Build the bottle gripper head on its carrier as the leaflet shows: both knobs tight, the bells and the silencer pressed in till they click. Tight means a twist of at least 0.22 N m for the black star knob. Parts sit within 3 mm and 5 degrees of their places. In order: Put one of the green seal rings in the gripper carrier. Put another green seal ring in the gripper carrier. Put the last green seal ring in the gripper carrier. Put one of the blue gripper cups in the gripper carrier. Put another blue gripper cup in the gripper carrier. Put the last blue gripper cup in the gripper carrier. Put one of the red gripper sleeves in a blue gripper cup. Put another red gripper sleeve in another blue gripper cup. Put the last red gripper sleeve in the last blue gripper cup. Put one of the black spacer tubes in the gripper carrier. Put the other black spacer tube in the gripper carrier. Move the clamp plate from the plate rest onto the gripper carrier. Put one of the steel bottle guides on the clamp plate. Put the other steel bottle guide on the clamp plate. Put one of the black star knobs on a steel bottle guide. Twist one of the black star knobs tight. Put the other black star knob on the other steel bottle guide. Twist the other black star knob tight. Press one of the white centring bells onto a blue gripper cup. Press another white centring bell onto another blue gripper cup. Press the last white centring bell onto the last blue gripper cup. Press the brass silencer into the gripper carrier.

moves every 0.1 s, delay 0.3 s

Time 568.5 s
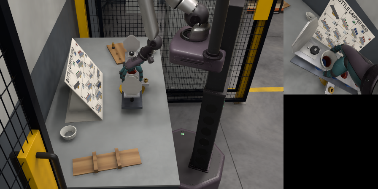C540 R489727550500600500400500494088t515498625i524601626m506601626r490542557l478541551e497595582

Rr500500502l501499503
R500499500r500500502
R498499500m500499500r500500502
R497495500r500500502l500500501
R498491500
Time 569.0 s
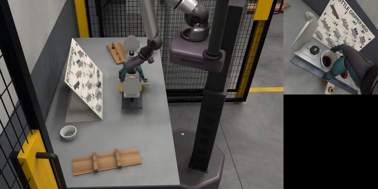C540 R489727550500600500400500494096t516488623i524606624m506607626r490541563l479538558e497595583

R500483501r500499501l500501501
R501476501r500499501
R501467501
R501461500
R502459500
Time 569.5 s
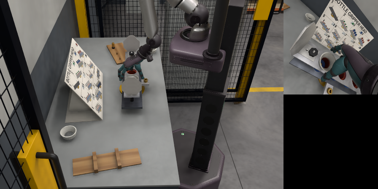C540 R488724549500600500400500494096t516488623i524606624m506606625r490541565l479539559e499592582

R503462500
R503473500
R502485500
hold
hold
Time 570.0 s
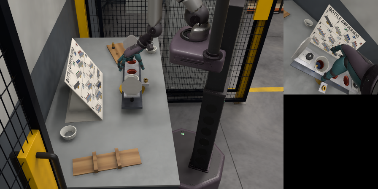C540 R488708549500600500400500494096t516488623i524606624m506606625r490540566l479539559e517574578

hold
R498493497
R495487493
R490478488
R486472485500501500500
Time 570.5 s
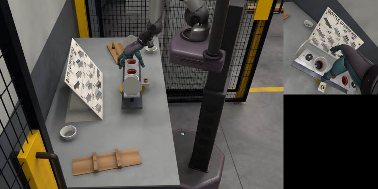C540 R488706549500600500400500494096t516488623i524606624m506606625r490540566l479539559e523570577

R484467481
R482465476500502500500
R480469470
R477475464499502500500
R473483459499502500500
